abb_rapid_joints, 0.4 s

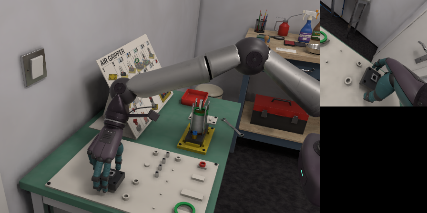R joints -13 62 9 48 31 62 -86, 658 299 29, 0 0 -100, 0 100 0, 79, tips 15 0 124, 23 93 125, 6 94 125, -10 42 59, -22 41 53. Torso joints 635. Base. Camera 344 881 588, 27 -85 -46, -94 -33 6
MoveAbsJ [-13.1,62.4,9.1,47.9,31.0,62.4,-86.3], vmax, fine, tool0;
g_MoveTo 78.6;
Set_thumb [14.8,0.0,124.1];
Set_index [23.3,93.1,125.3];
Set_middle [6.1,94.1,125.2];
Set_ring [-10.2,41.9,58.8];
Set_little [-22.0,40.6,53.5];
Set_torso [634.7];
Set_base [0.0,0.0,0.0];

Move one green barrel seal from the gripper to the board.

g_MoveTo 76.5;
Set_thumb [14.8,0.7,124.3];
Set_index [23.3,92.6,125.2];
Set_middle [6.1,92.5,125.3];
Set_ring [-10.1,41.1,65.5];
Set_little [-21.0,39.8,59.2];
